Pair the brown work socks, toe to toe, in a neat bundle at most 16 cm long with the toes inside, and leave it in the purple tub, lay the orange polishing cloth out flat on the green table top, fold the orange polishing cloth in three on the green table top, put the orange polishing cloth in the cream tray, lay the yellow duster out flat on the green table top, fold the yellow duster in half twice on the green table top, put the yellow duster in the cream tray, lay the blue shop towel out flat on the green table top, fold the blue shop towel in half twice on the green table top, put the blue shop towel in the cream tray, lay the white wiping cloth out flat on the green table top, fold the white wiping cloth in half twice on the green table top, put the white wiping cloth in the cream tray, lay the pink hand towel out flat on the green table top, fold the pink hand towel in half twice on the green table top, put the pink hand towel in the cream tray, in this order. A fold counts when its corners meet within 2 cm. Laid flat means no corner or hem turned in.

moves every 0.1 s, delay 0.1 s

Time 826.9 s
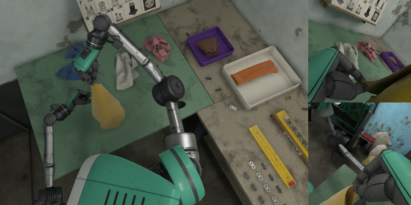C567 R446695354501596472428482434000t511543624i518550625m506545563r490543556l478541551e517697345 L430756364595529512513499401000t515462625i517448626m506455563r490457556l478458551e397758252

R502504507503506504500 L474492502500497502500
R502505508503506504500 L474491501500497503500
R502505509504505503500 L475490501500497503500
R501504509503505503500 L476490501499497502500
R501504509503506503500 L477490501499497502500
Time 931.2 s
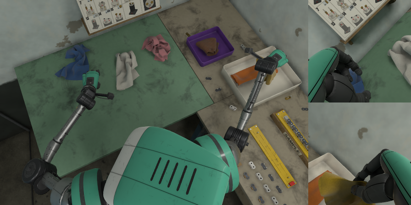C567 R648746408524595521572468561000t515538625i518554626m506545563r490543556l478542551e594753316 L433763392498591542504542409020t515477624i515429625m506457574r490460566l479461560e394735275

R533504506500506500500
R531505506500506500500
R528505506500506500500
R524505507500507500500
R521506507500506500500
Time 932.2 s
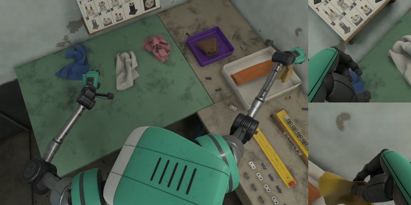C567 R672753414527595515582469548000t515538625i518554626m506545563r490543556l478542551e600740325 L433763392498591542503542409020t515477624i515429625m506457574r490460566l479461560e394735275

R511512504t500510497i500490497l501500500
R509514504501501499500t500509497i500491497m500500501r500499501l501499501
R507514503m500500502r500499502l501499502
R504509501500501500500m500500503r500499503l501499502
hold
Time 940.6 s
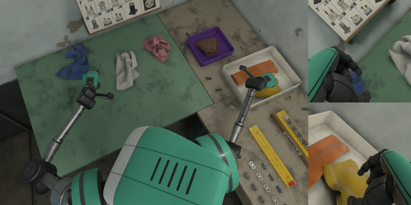C567 R647778395518598511582478553028t515517624i515576625m506543574r490540566l479539560e588763302 L433763392498591542503542409020t515477624i515429625m506457574r490460566l479461560e394735275

R515479488497495505500
R515479488498496504500
R511486492499497502500
hold
hold
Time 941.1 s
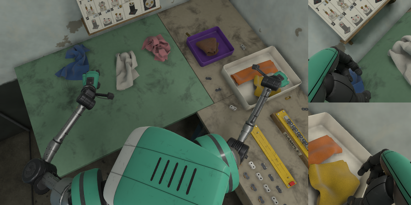C567 R653770390512599509579485560028t515517624i515576625m506543574r490540566l479539560e593760302 L433763392498591542503542409020t515477624i515429625m506457574r490460566l479461560e394735275

R499500500
hold
L493498494500502500500t500498500i500501500
L479495485500506500500t501494499i501506499m500500498r500499498l500500499
L467493477500508500500t501500500i500500501m500499500r500499500l500500499
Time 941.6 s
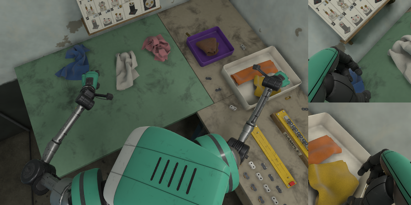C567 R653770391512599509579485560028t515517624i515576625m506543574r490540566l479539560e593760302 L430763390499591542500542409016t515475624i515431625m506457574r490460566l479461560e391733271

L463492474500509500500t500496500i500503500m500499500r500500499
L464492473500510499500t499501501i499500501m500500501r500500501l500500501
L465491474500511499500t500498500i500504499
L465491474500510500500t501493499i501508498m500500498r500500498l500499498
L464491475500510500500t500499500i500501500m500500501r500501500l501500500
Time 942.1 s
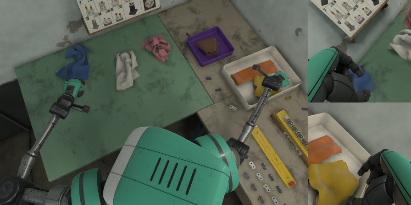C567 R653770390512599509579485560028t515517624i515576625m506543574r490540566l479539560e593760302 L412759377506591542485542410011t515472624i516435625m506457573r490460565l479461559e381718254

L464492474500510499500t499500500i500499500m500500501r500500501
L463492475500509499500t500497499i500503499m500500499r500499500l501500500
L464492475500509499500t500501500i499500500m499500500r500499500l499500500
L465492475500510500500t500497500i500503500m500500499r500500499l500500499
L473493481500509500500t501494499i501506499m500500497r500500497l500500498
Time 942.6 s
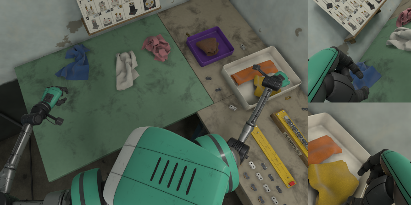C567 R653770390512599509579485560028t515517624i515576625m506543574r490540566l479539560e593760302 L394755364513591540471542414009t515470624i515436625m506457573r490459565l479461559e380708242

L486496490t501490498i502509498
Lt499503501i499497501m500500502r500500502l500500501
Lt499507502m500500502r500500502
Lm500500502r500500502
Lm500500502l500500501
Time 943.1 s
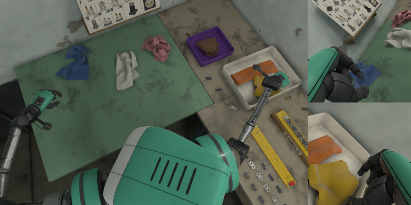C567 R653770390512599509579485560028t515517624i515576625m506543574r490540566l479539560e593760302 L391754361515591539468542415009t515471625i515436625m506457574r490460566l479461559e380707240

Lr500500501
hold
R499500501
B500500498
R497500502 B501499497
R497500503500499501500 B501499496
R496500504 B501499496
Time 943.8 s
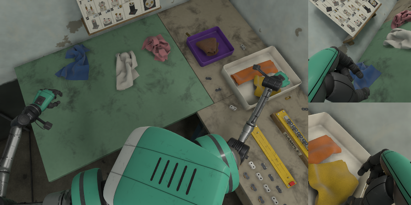C567 R652770391511599509579485560028t515517624i515576625m506543574r490540566l479539560e593760303 L392754362515591539467542416010t515471625i515436625m506457575r490460566l478461560e380707241

R496500504499499500500 B501500495
R493499504 B501499494
R493499505500498500500 B501499493
R492500506 B501499493
R492501507500498500500e501500500 B502499492
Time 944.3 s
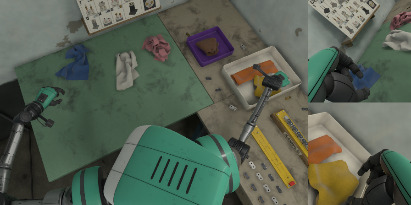C567 R653770390511599509579486560028t515517624i515576625m506543574r490540566l479539560e594760302 L394754365516591539465542416010t515471625i515436625m506457575r490460566l478461560e380707245

R490500508500498500500 B502499491
R490499508500498500500 B502499489
R489500509500498500500 B502499489
R488499509500498500500 B502498488
R488500510500497500500 B502498488
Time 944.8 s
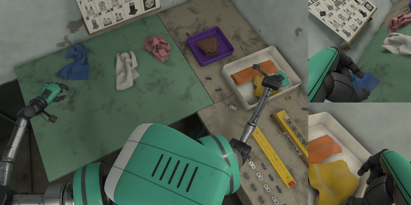C567 R652770391511599508579486560028t515517624i515576625m506543574r490540566l479539560e595760302 L398754370517591538462542418010t515471625i515436625m506457575r490460566l478461560e379707250

R487500510500497500500 B502498487
R486500511500497500500 B503498486
R485499512500497500500 B503498485
R485500512500497500500 B503498484
R484500513500497500500 B503498484
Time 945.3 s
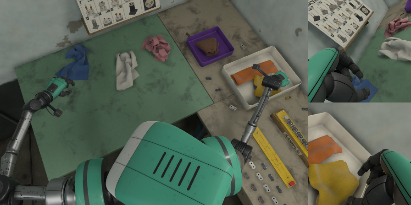C567 R652770391511599508579486560028t515517624i515576625m506543574r490540566l479539560e596760301 L405754377519591537458542420010t515471625i515436625m506457575r490460566l478461560e380707258

R483500513501497500500 B503498483
R482500514501496500500 B503497483
R482500514500496500500 B504497482
R481499515500496501500 B504497481
R481500515500496501500 B504498480
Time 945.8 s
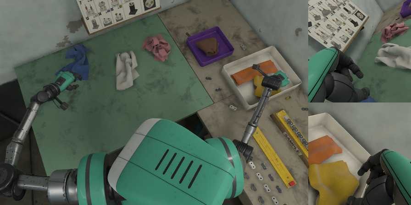C567 R652770391511599509579486560028t515517624i515576625m506543574r490540566l479539560e597760301 L413754385522591536453542422010t515471625i515436625m506457575r490460566l478461560e381707268

R479500516500496500500 B504497480
R479500516500496500500 B504497479
R479500516500496500500 B504497479
R479500516500495500500 B504497478
R477500517500495500500 B504497478
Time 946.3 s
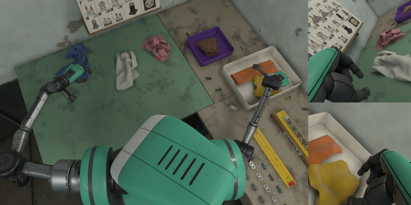C567 R652770391511599508579486560028t515517624i515576625m506543574r490540566l479539560e598760300 L424754394524591535448542426010t515471625i515436625m506457575r490460566l478461560e383707280

R477500518500495500500 B504497477
R476499518500495500500 B504497477
R476499519500495500500 B505497476
R476500519501495501500 B505497475
R476500519501495501500 B505496475
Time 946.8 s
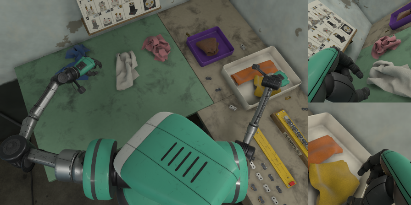C567 R652770391511599509579486560028t515517624i515576625m506543574r490540566l479539560e599760300 L436754403527591532442542431010t515471625i515436625m506457575r490460566l478461560e386707293

R474500520500495500500 B504496475
R475500519500495500500 B505496475
R474500519500495500500e495498508 B505497474
R474499520500495500500 B505496474
R473500521500495500500 B505497474
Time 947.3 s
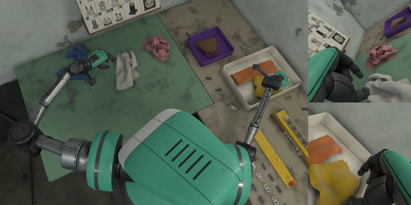C567 R652770391512599508579486560028t515517624i515576625m506543574r490540566l479539560e601759299 L451754412530591530436542436010t515471625i515436625m506457575r490460566l478461560e391707306

R473500520500495500500 B505496474
R473500521500494500500 B505496473
R473499521500494500500 B505496473
R473500520501494501500 B505497473
R472499521501495500500 B505496473
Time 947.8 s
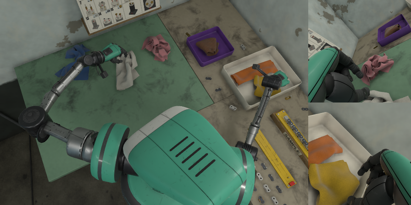C567 R652770391511599509579486560028t515517624i515576625m506543574r490540566l479539560e601759298 L466754419532591527430542442010t515471625i515436625m506457575r490460566l478461560e397707320

R472500521500495500500 B505496472
R472500521500494500500 B505496472
R473500521500494501500 B505496472
R472499521500494500500 B505496473
R473499521500495500500 B505496473
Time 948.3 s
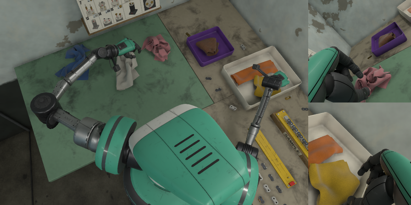C567 R652770391511599508579486560028t515517624i515576625m506543574r490540566l479539560e602758298 L483754425535591524425542449010t515471625i515436625m506457575r490460566l478461560e404707333

R472500521500494500500 B505496473
R472499521501494500500 B506496472
R472500521501494500500 B505497472
R472500521500495500500 B505496473
R472500521500495500500 B505496473
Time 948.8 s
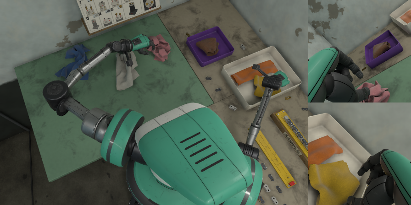C567 R652770391511599509579486560028t515517624i515576625m506543574r490540566l479539560e601757297 L501754430537591520420542457010t515471625i515436625m506457575r490460566l478461560e413707346

R473499520500495500500 B506496473
R474500520500495501500 B505497473
R473500521500494501500 B505496474
R473499521500494500500 B505496474
R474499520500495500500 B505496474
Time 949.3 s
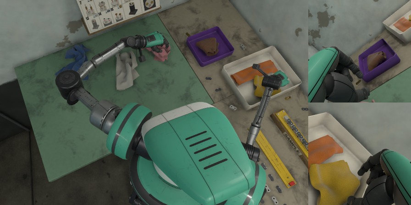C567 R652770391511599508579486560028t515517624i515576625m506543574r490540566l479539560e602755297 L518754433539591517417542464010t515471625i515436625m506457575r490460566l478461560e423707357

R474500519501495500500e494497508 B505497474
R474500519501495500500 B505497474
R474500519500495500500 B505497475
R475499520500495500500 B504496475
R476499518500495500500 B504496476
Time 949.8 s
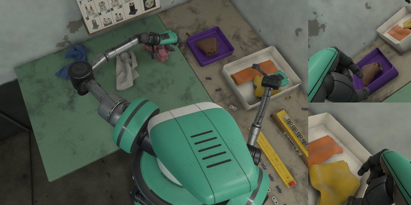C567 R652770391511599508579486560028t515517624i515576625m506543574r490540566l479539560e602754296 L534754434540591513414542472010t515471625i515436625m506457575r490460566l478461560e433707367

R476500517500495500500 B504496476
R476500517500495500500 B505497477
R477500518500495500500 B505497477
R478499518501495500500 B504497477
R478499518500496500500 B504497478
